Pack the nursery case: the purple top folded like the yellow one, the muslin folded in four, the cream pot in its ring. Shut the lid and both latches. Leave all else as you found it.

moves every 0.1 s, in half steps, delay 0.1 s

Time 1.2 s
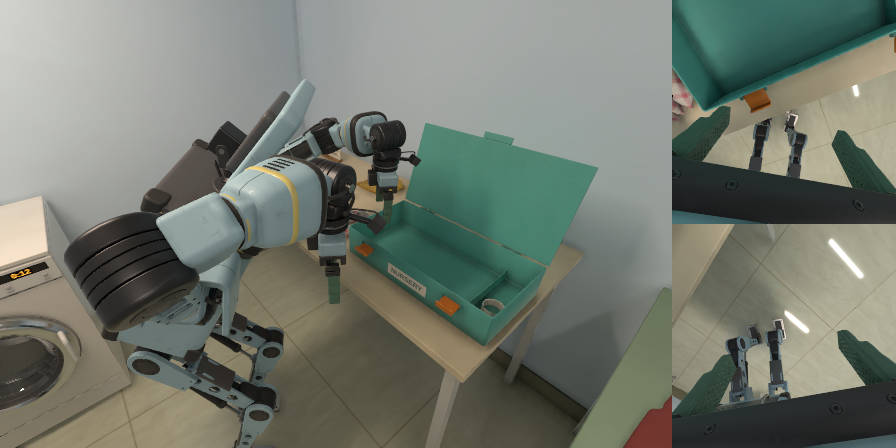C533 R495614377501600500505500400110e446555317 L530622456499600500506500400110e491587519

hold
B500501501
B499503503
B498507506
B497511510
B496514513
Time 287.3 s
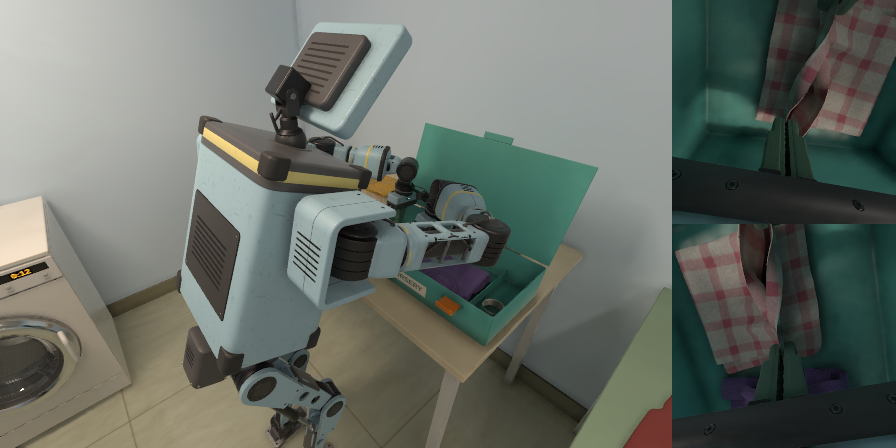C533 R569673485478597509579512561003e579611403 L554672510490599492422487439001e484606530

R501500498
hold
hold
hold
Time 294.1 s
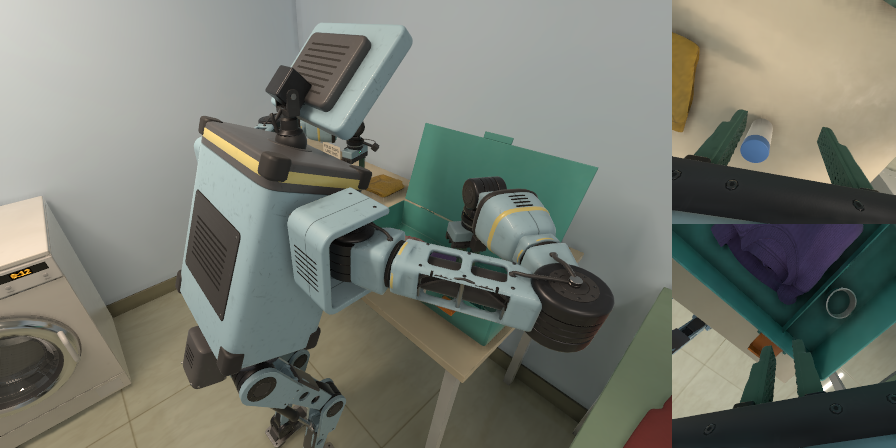C533 R579639410501600506600499504020e575590328 L513648569501600501439501421076e436592555

R505496419497522503500 L455508579500488500500
R505496426497520503500 L460510573499490502500
R504498454499514502500 L477504546
L493502515500498500500
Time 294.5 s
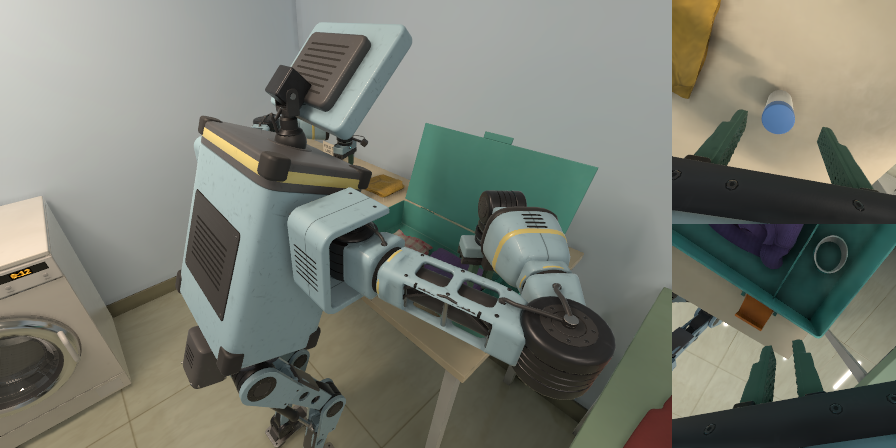C533 R580638393500600505599500487020e565590315 L504649586500600499446500416076e433593555

hold
R500500500
hold
hold
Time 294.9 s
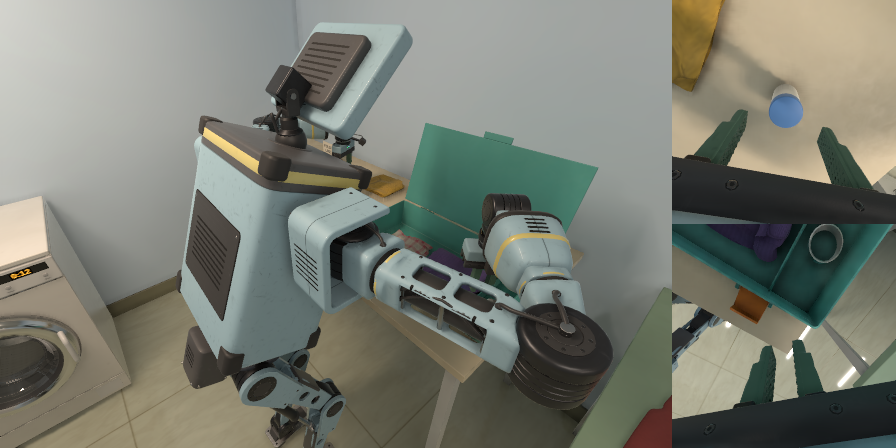C533 R580638393500600505599500487020e564590315 L504650586500600500446500416076e433593555

hold
L501500498
hold
hold
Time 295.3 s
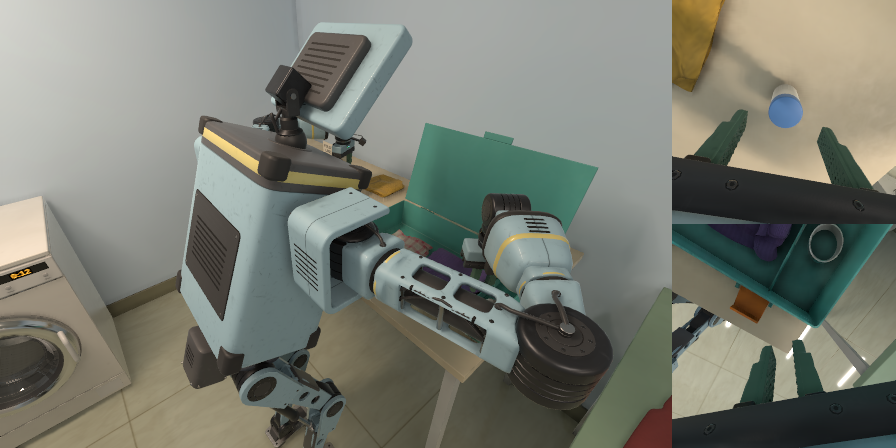C533 R580638393500600505599500487020e564590315 L504650586500600500446500416076e433593555

hold
L496524499
L490548499
L487558500502498501500
L489556501e493516499
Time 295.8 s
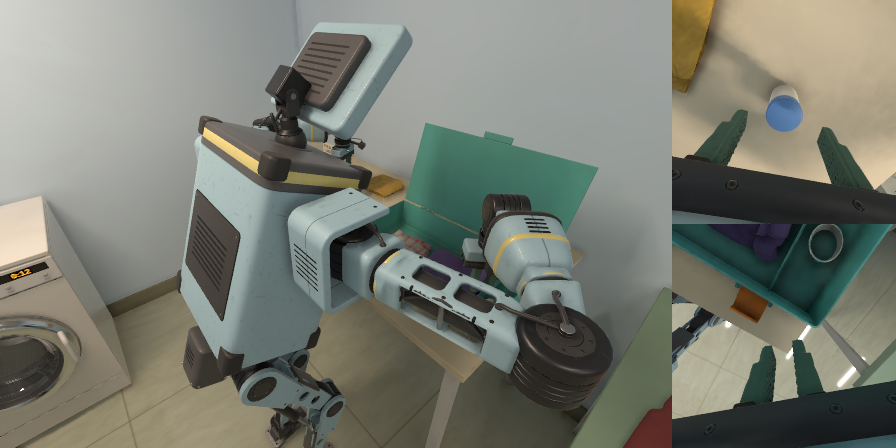C533 R580638393500600505599500487020e564590315 L503656586500600500446500416076e432596555

L493558502e498516499
L497560500e504520498
L500560500
L500554500
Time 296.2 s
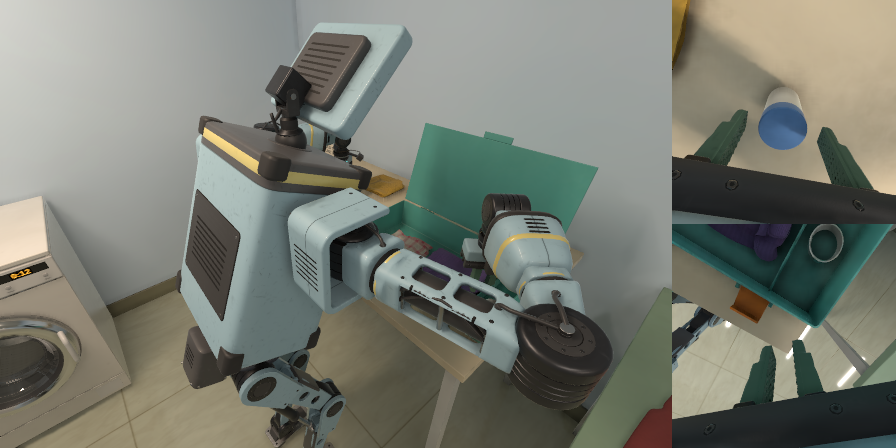C533 R580638393500600505599500487020e564590315 L501669586500600500447500415076e433600555

L500532500
L500510500
R500500500
hold
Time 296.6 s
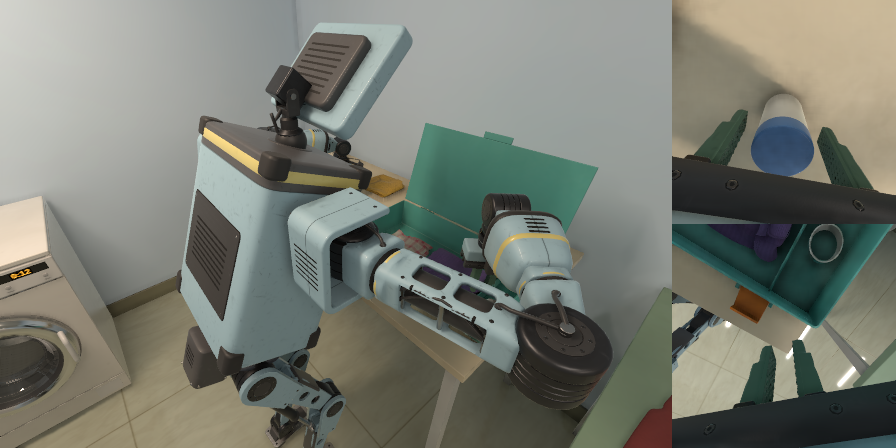C533 R580638393500600505599500487020e564590315 L501675586500600500447500415076e433602554

L500500500500500500494
hold
L500500500500500500494
hold
